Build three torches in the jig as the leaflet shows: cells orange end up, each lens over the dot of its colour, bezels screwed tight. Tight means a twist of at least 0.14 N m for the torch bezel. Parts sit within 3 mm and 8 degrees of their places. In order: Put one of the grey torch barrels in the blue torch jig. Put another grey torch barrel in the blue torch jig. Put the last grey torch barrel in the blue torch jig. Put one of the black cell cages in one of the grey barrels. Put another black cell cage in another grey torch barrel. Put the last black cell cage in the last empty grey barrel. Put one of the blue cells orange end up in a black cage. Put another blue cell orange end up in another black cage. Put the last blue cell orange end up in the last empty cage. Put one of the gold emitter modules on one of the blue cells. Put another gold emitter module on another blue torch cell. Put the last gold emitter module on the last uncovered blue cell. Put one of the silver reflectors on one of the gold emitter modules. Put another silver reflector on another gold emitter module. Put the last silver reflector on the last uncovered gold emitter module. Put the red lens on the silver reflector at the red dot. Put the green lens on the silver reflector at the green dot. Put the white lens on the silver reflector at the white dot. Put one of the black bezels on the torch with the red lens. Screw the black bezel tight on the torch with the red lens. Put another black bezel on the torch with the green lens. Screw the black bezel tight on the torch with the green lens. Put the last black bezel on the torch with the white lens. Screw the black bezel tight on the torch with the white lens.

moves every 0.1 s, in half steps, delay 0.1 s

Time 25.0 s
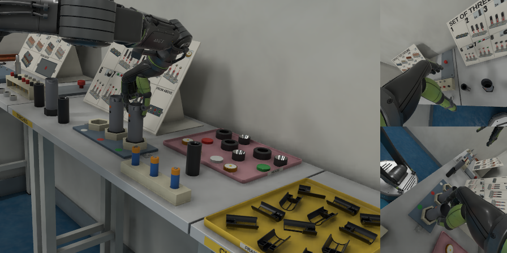C517 R471576522501600501421500561022t515521624i514571626m507545562r490543556l478541551e457515446 L372538605500600501454501411096t515512623i521394624m504394625r487393622l472396602e291506612

Rt500495500i500505500 L403532515
R500484498t500494500i500507500m500499505r500498503l500500503 L405530515
R498466498t500496500m500498507r500497504l500499503 L403532515
R494448502i501505500m500498507r500497504l501497504 L403536515
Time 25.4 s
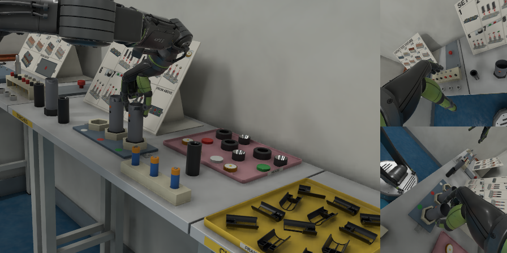C517 R471573521501600501421500561031t515515624i514577625m507544566r490541559l478541553e457515445 L351546608500600501454500411096t515512623i521394624m504394625r487393622l472396602e267513610

R488440507i501502500m500500506r500499505l501498504 L407538513
R475444519500504500500t500499500m500500505r500500504l500500503 L419538512
R458454534500510500500r500501503l500501503 L436538509
R441470551500516500500r500500502l500500502 L460534506
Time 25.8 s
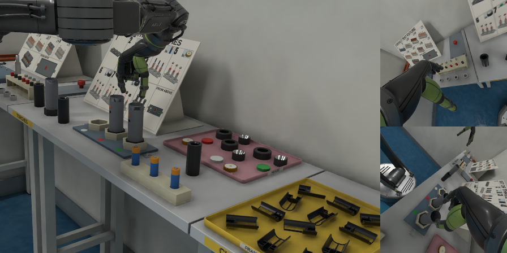C517 R464561527502600501424501565033t515514624i515579625m507543573r490540564l478540558e457514445 L332556611500600500454500411096t515512623i521394624m504394625r487393622l472396602e247519601

R429484564500522500500r500500502 L480526503
R424492570500526502500r500500502l501500501 L492514502
R422498570500528502500l501500501
R419502568500528502500
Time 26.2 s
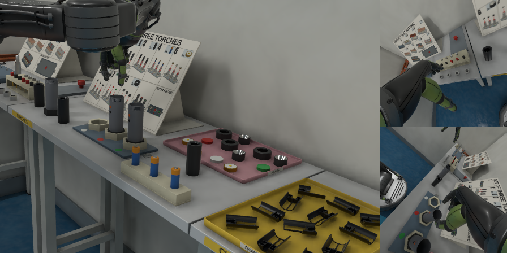C517 R450560541501600500436501577033t515514624i515579625m507543574r490540566l479539559e460519451 L331558612499600500454500411096t515512623i521394624m504394625r487393622l472396602e243520598

R419502568500526502500 L500498498500500498500
R419500568500526502500
R421500566502528500500
R421502566502528500500
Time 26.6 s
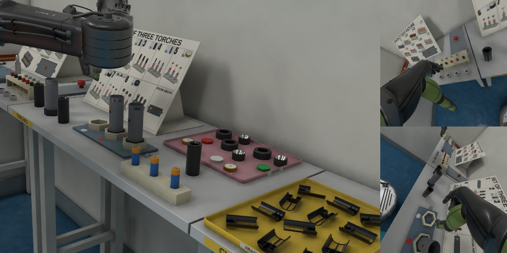C517 R433561556501600500453501589033t515514624i515579625m507543574r490540566l479539560e464528466 L331558612500600500454500411096t515512623i521394624m504394625r487393622l472396602e243520598

R419502566500528502500
R419502568500528502500
R421502568500528500500
R421504566500526500500
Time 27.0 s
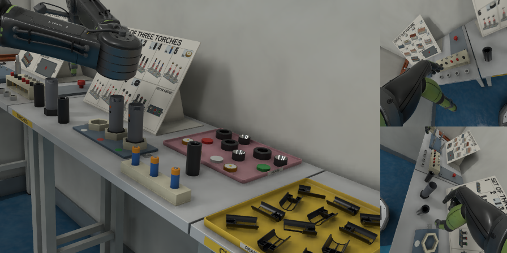C517 R416562572500600499473501596033t515514624i515579625m507543574r490540566l479539560e464537490 L331558612500600500454500411096t515512623i521394624m504394625r487393622l472396602e243520598

R423508564502524500500e472520614
R431514556502518500500
R444518545502512500500
R465520530
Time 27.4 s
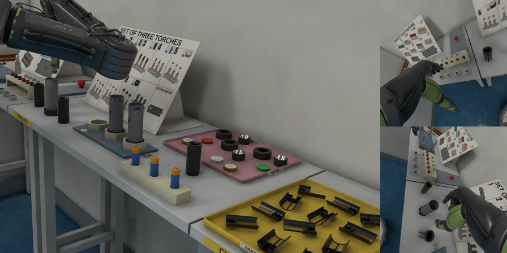C517 R401565585500600500487500599033t515514624i515579625m507543574r490540566l479539560e457542512 L331558612500600500454500411096t515512623i521394624m504394625r487393622l472396602e243520598

R483520513
R494512502
hold
L500498498
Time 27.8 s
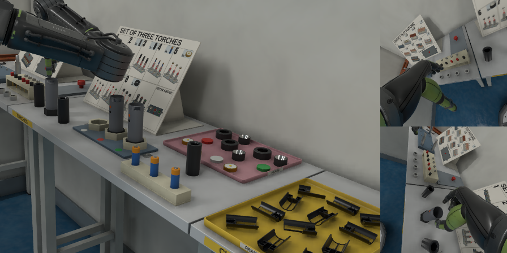C517 R399568587500600500487500599033t515514624i515579625m507543574r490540566l479539560e455544514 L331558612500600500454500411096t515512623i521394624m504394625r487393622l472396602e243520598

hold
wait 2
R502500496
L500496496
hold
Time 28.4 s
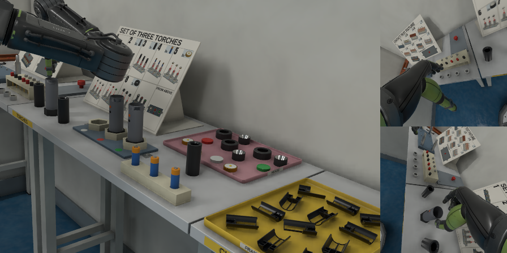C517 R399568587500600500487500599033t515514624i515579625m507543574r490540566l479539560e456544514 L331558612500600500454500411096t515512623i521394624m504394625r487393622l472396602e243520598

hold
hold
R500510498
R500520498
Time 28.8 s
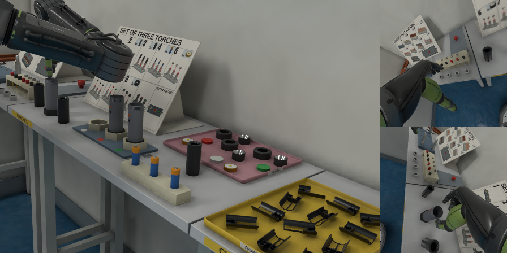C517 R399569587500600500487500599033t515514624i515579625m507543574r490540566l479539560e456544513 L331558612500600500454500411096t515512623i521394624m504394625r487393622l472396602e243520598

R502530498
R502534498
R500530498
R500520498t501506500i500494500
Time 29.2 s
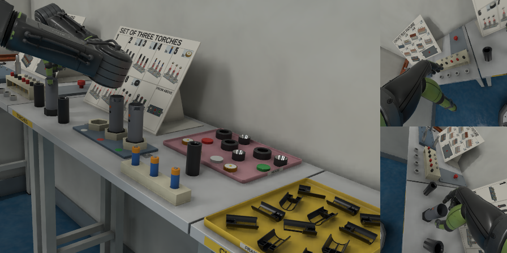C517 R399576587500600500487500599033t515514624i515579625m507543574r490540566l479539560e455548511 L331558612500600500454500411096t515512623i521394624m504394625r487393622l472396602e243520598

R500510498t501502500i500498500
R500502498t500508499i500493499m500500499r500500499l500500499
R500500498t500504500i500495500m500500501r501500500l500499500
Rr501500500l500500501
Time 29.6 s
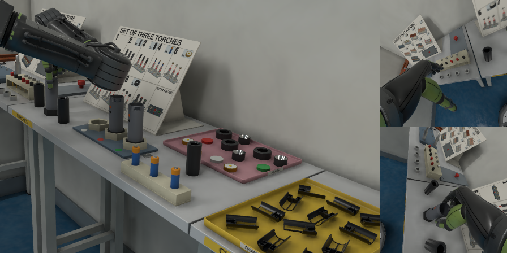C517 R399578587500600500487500599023t515520624i515573625m507543573r490540566l479539559e455549511 L331558612500600500454500411096t515512623i521394624m504394625r487393622l472396602e243520598

Rt500503500i500499500l500500501
R500496498i500496499r499500500l500501500
R500492498t501510498i501490498m500500497r499500497l500500498
R502484498t501516496i502483496l501500497
R506466498500498500500m500500497r500500497l501500497
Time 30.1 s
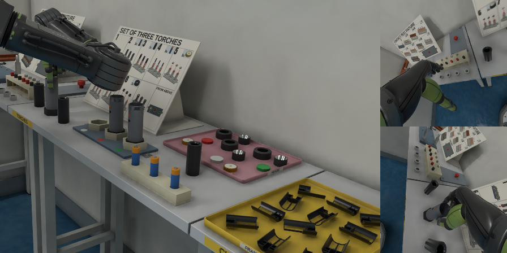C517 R399577587500600500487500599021t515522624i515571625m507543573r490540564l479539559e455548511 L331558612500600500454500411096t515512623i521394624m504394625r487393622l472396602e243520598

R516452497500496500500t501517496i502483496m500500497r500500497l501501497
R540452498500488500500t501513498i502486497m500500497r500500497
R566458501500480500500t500508499i501491499m500500497r500500497l500500498
R586472500500476500500t500506499i500493499m500500497r500500497l500500498
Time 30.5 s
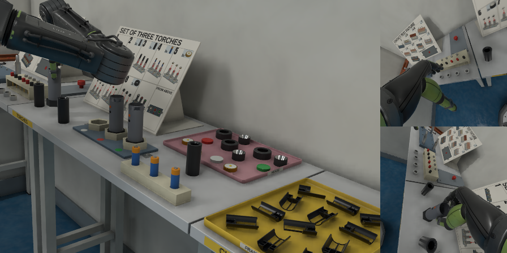C517 R407567587501600500478500598020t515522624i516571625m507543569r490540560l479540555e459542507 L331558612500600500454500411096t515512623i521394624m504394625r487393622l472396602e243520598

R598484495500472500500t501509498i501491498m500500497l500500498
R595492483500472500500t501511498i501489498m500500497r500501498l500501498
R585494472500474500500t501513497i502487497m500500497r500501498l500501498
R572494452500476500500t501515497i502486497m500501498
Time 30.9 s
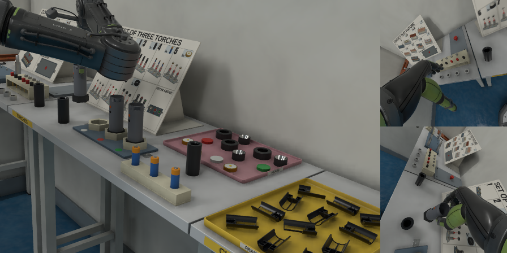C517 R426565585500600500461500592020t515522624i515571625m507543565r490541558l478540553e463538495 L331558612500600500454500411096t515512623i521394624m504394625r487393622l472396602e243520598

R559494435500474500500t501513497i502488497m500501498r500501499l500501498
R548496417500472500500t501511498i501490498r500501499
R537498408500472500500t501512498i501488497m500501499
R528506412500478500500t501514497i501486497r499501499
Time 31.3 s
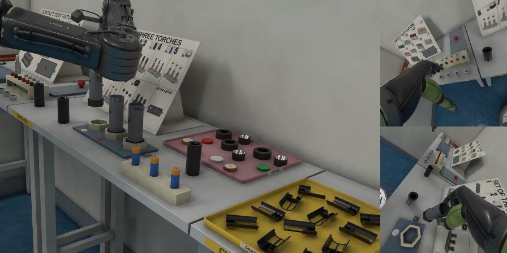C517 R438564570500600500443500582020t515522624i515571625m507544563r490542556l478542551e465534477 L331558611500600500454500411096t515512623i521394624m504394625r487393622l472396602e243520598

R520514427500484500500t501516496i502484496
R514520453t501514497i502486497r500501499
R507522476498496500500t501512498i502488498
R502514492t501507499i501493499r500501500
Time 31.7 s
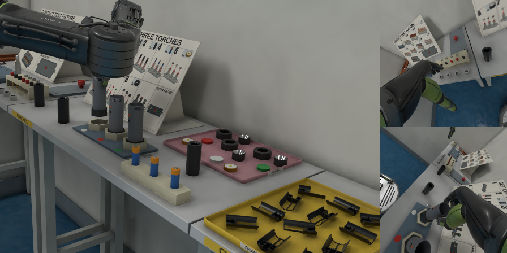C517 R442568556500600501435499576021t515522624i515570625m507545563r490543556l478542551e463531466 L331558611500600500454500411096t515512623i521394624m504394625r487393622l472396602e243520598

hold
Rl500500501
Rm500500501
hold
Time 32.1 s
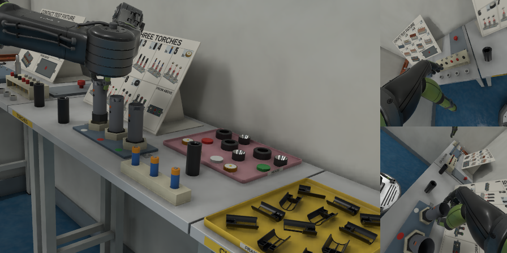C517 R442569556500600500435500576021t515522624i515571626m507545563r490543556l478542551e463531466 L331558611500600500454500411096t515512623i521394624m504394625r487393622l472396602e243520598

hold
hold
R496498500
hold
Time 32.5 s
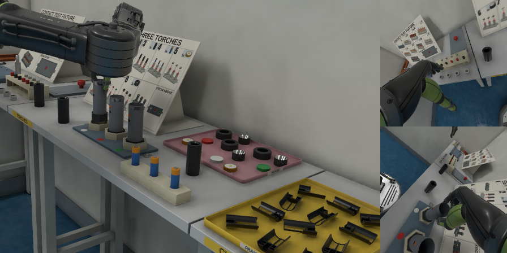C517 R442569556500600500435500576021t515522624i515571626m507545564r490543556l478542551e463531466 L331558611500600500454500411096t515512623i521394624m504394625r487393622l472396602e243520598

hold
hold
R498500500
R498504500500498500500t500506499i501494499r500499501
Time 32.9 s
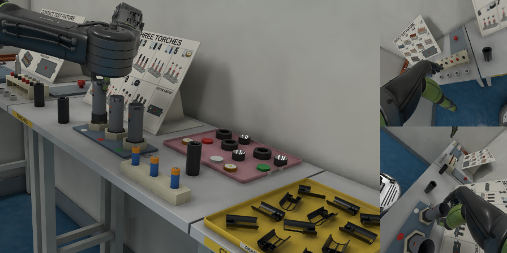C517 R442569556500600500435500576021t515522624i515571626m507545564r490543556l478542551e464531466 L331558611500600500454500411096t515512623i521394624m504394625r487393622l472396602e243520598

R498508500m500500501l501500501
R500508500r500499501
R500508498m500499501r500500501
R498508498l501499501
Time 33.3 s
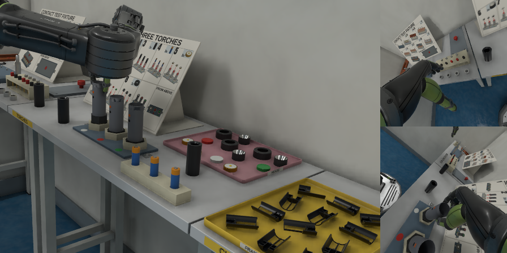C517 R442572556500600500434500575022t515521624i516571626m507545565r490542557l478542552e463532466 L331558611500600500454500411096t515512623i521394624m504394625r487393622l472396602e243520598

R498504498i500495499m500499501
hold
hold
R498504498502500500500
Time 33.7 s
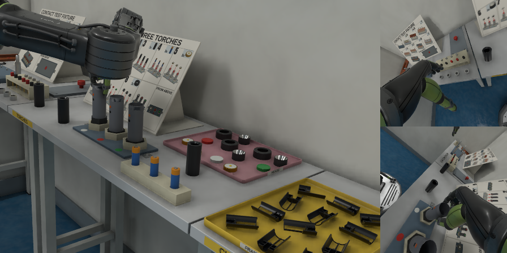C517 R442573556500600500434500575021t515522624i515571626m507544565r490542558l479541553e463532466 L331558611500600500454500411096t515512623i521394624m504394625r487393622l472396602e243520598

R500510496504500500500
R500512494
R498510496502500500500t500504499i501496499
R498506498t500501500i500499500e500494498
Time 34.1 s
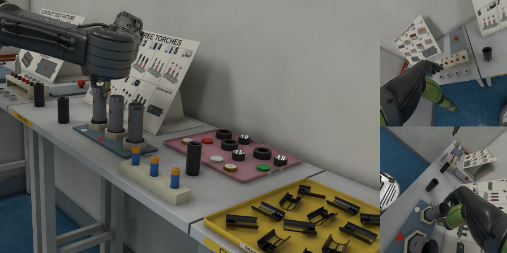C517 R442575556500600502434498575021t515522624i515571625m507544565r490542558l479541553e463532465 L331558611500600500454500411096t515512623i521394624m504394625r487393622l472396602e243520598

R500502498t500499500i500501500
Rt500497500i500503500
R498496498t500495500i500505500
R498484498t500495500i500506500m500500504r500498503l500499502
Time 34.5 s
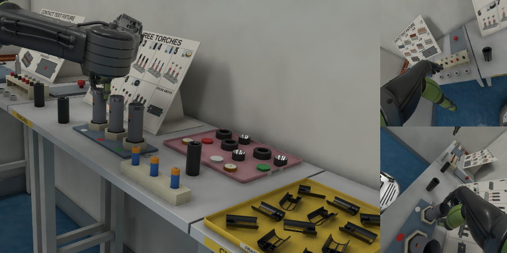C517 R442576556500600502434498575024t515520624i515574626m507544565r490542558l479541553e463531464 L331558611500600500454500411096t515512623i521394624m504394625r487393622l472396602e243520598

R498468500t500499500i500502500m500500505r500499504l500498503
R494454502m500500506r500499504
R486448509t500501500m500500505r500499504l501499503
R467460526500504500500i500499500
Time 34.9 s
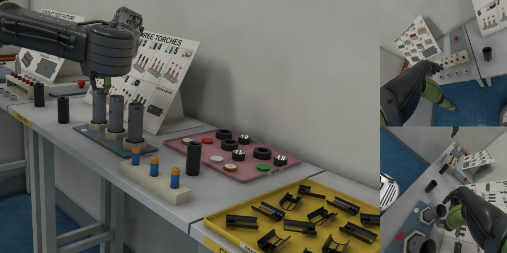C517 R441567557500600502434498575028t515517624i515577626m507544572r490541563l479538556e464530466 L331558611500600500454500411096t515512623i521394624m504394625r487393622l472396602e243520598

R444478545500506500500r500500502
R429492558500510500500r500500502l500500501
R421502564500512500500l500500501
R415508566500514500500l500500501e495526590
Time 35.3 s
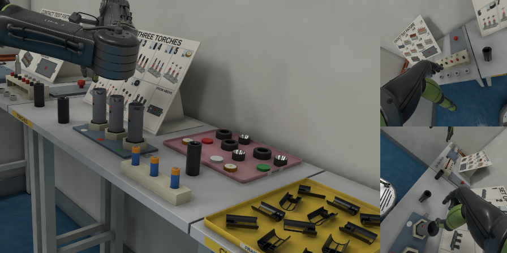C517 R427565569500600502440499580028t515517624i515576626m507544574r490540565l479538558e464536482 L331558611500600500454500411096t515512623i521394624m504394625r487393622l472396602e243520598

R415510566500514500500e489522593 Le500494500
R417510566500514500500l500501501
R417512566500516500500
R417514566500516500500
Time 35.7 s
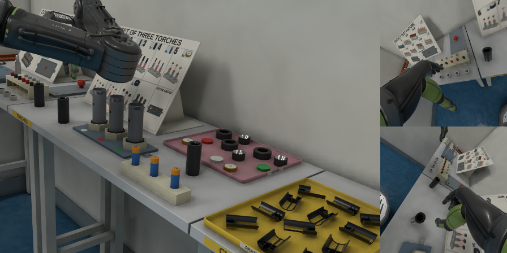C517 R409568585500600500449500586028t515517624i515576626m507544574r490540566l479539559e460542503 L331558611500600500454500411096t515512623i521394624m504394625r487393622l472396602e243519598

R419512566500514500500
R419514564500514500500
R421518562500514500500
R431522556500510500500
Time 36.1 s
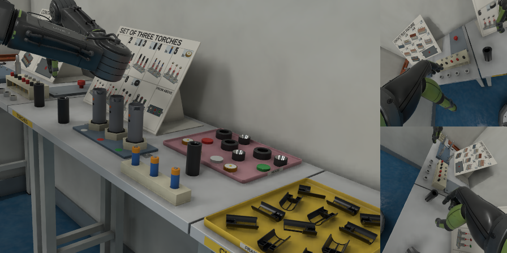C517 R393571598500600500458500591028t515517624i515576626m507544574r490540566l479539559e450546524 L331558612500600500454500411096t515512623i521394624m504394625r487393622l472396602e243519598

R442526545502506500500
R463526528502504500500
R485524513
R496512502
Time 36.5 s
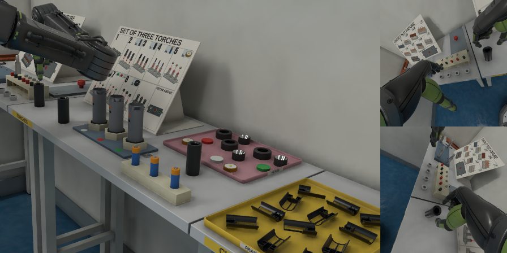C517 R382577607500600499462501592028t515517624i515576626m507544574r490540566l479539559e442549532 L330558612500600500454500411096t515512623i521394624m504394625r487393622l472396602e243519598

hold
hold
hold
hold
hold
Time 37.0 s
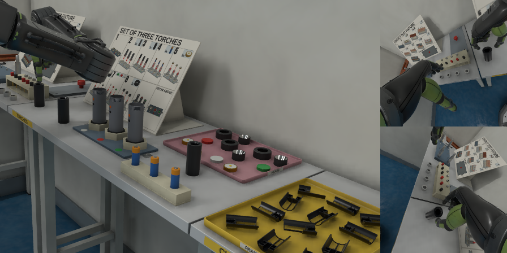C517 R382578607500600500462500592028t515517624i515576626m507544574r490540566l479539559e442549531 L331558612500600500454500411096t515512623i521394624m504394625r487393622l472396602e243519598

R504500498
hold
hold
R502496496
hold
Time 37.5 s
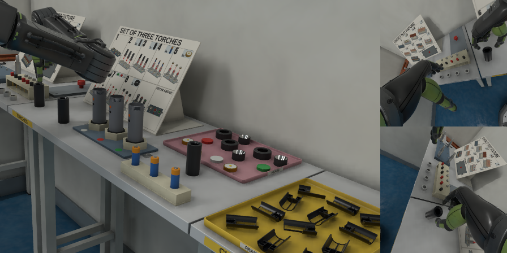C517 R383578607500600500462500592028t515517624i515576626m507544574r490540566l479539559e442549531 L331558612500600500454500411096t515512623i521394624m504394625r487393622l472396602e243519598

hold
R500506498
R500514498
R500520498
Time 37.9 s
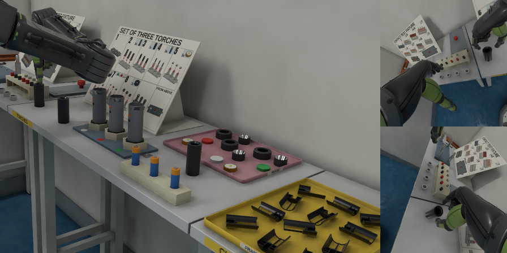C517 R382580607500600500462500592028t515517624i515576626m507544574r490540566l479539559e442550531 L331558612500600500454500411096t515512623i521394624m504394625r487393622l472396602e243519598

R500522498
R500518498
R500512498t500505500i500494500
R500506498
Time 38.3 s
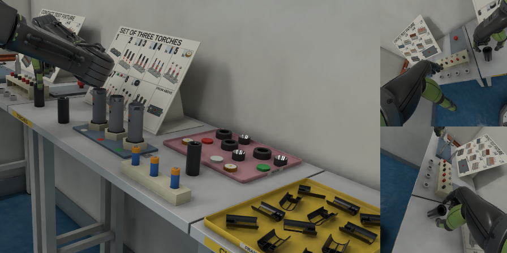C517 R382585607500600500462500592024t515519624i515573626m507544574r490540566l479539559e442552530 L331558612500600500454500411096t515512623i521394624m504394625r487393622l472396602e243519598

R502504496i500494500
Rt500504500i500495500m499500501
hold
Rt500504500
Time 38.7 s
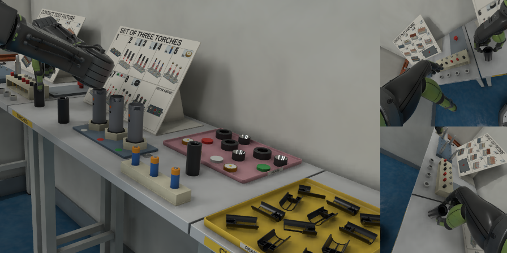C517 R383585607500600500462500592018t515523624i515569626m506543574r490540566l479539559e442552529 L331558612500600500454500411096t515512623i521394624m504394625r487393622l472396602e243519598

R500496498t500502500i500495499
R500492498t500506499i501491498m500500498r500500498l500500498
R500484498t501509498i502488497m500500497r500500497l501500497
R502468496m500500497e506480506
R508450494t501512497i501488497m500500497r500500497l501501497
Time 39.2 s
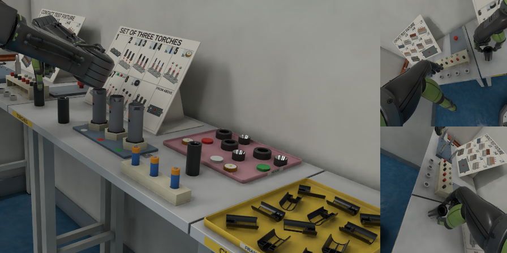C517 R382583607500600500462500592017t515523624i516567625m506544572r490540564l479539557e442550530 L331558612500600500454500411096t515512623i521394624m504394625r487393622l472396602e243519598

R519438483500502500500m500500497r500500497
R531434472m500500497l500500498
R546438460500502500500m500500497r500500497l500500498
R557446449500502500500t501513497i502486496m500500497l500500498
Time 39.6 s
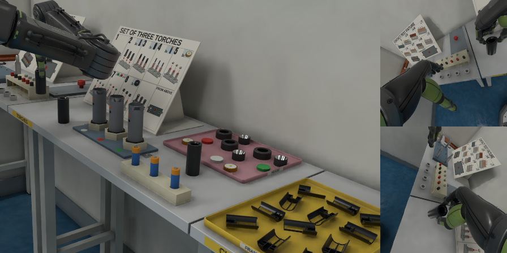C517 R387570603500600500463500593017t515524624i515567625m506544568r490540560l479540554e448544527 L330558612500600500454500411096t515512623i521394624m504394625r487393622l472396602e243519598

R569456440500504500500t501514497m500500497r500501497l500501498
R575464436i502485496m500500497l500501498
R575468436498502500500
R575470436498504500500m500501498r499501499l500501499
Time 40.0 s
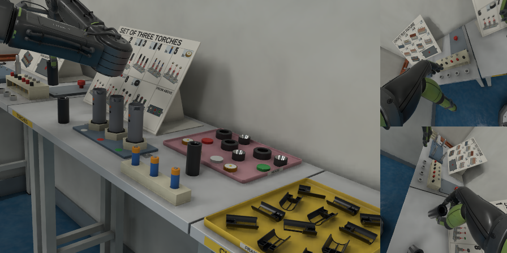C517 R402561590500600501465500594016t515524624i515567625m506544565r490541557l479541552e458540511 L331558611500600500454500411096t515512623i521394624m504394625r487393622l472396602e243519598

R575472436
R575472434500502500500
R577472434500504500500r500502499
R577474436
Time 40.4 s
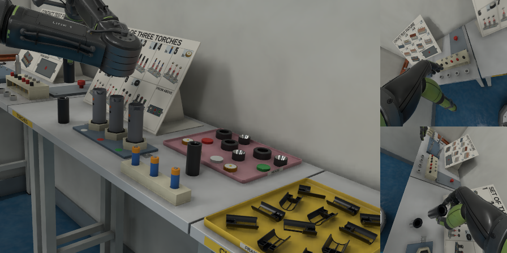C517 R419555576500600501468499595017t515524624i515567625m506545563r490541557l478542551e464535491 L331558611500600500454500411096t515512623i521394624m504394625r487393622l472396602e243519598

R575474436498502500500e511464401 L500498498
R573478436498504500500
R565486443
R556496453
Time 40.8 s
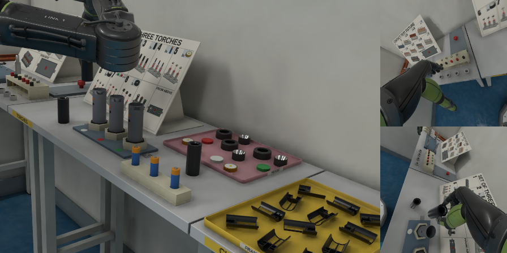C517 R435550561500600500470500595017t515524624i515567625m506545563r490543556l478542551e465527470 L331558611500600500454500411096t515512623i521394624m504394625r487393622l472396602e243520598

R536506468
R517512483
R506510494
hold
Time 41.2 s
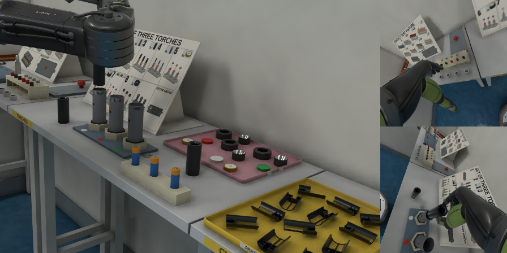C517 R442552556500600500470500595017t515524624i515567625m506545563r490543556l478542551e463525463 L331558611500600500454500411096t515512623i521394624m504394625r487393622l472396602e243520598

hold
R498498498
hold
R496502498t500512497i502488497
R496506498t500511498i502489498
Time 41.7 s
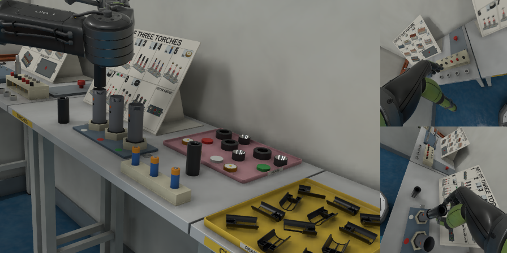C517 R442553555500600500470500595017t515524624i515567625m506545563r490543556l478542551e463525462 L331558611500600500454500411096t515512623i521394624m504394625r487393622l472396602e243520598

R498508500
R498508500t500510498i501490498
R498508500
R500508498t501509498
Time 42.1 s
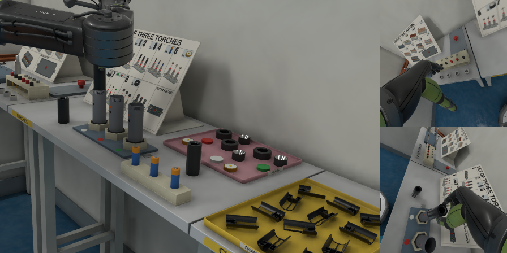C517 R442555556500600500470500595017t514524624i515567626m506545563r490543556l478542551e463525462 L331558611500600500454500411096t515512623i521394624m504394625r487393622l472396602e243520598

R500504498t501508499i502491498
Ri502492498
hold
Rt501508498i501493498m500500501r500500501
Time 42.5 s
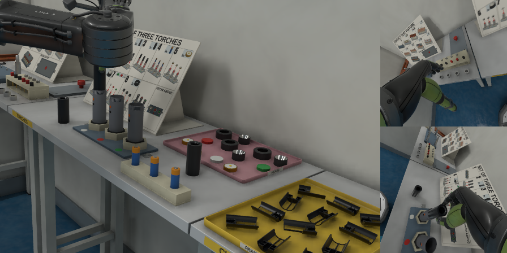C517 R442556556500600500470500595018t514523625i516567626m506545563r490543556l478542551e463525462 L331558611500600500454500411096t515512623i521394624m504394625r487393622l472396602e243520598

Rl500500501
Rt501509498i501492498
R496498500i501491498
Rm500500499r500500499l500500499
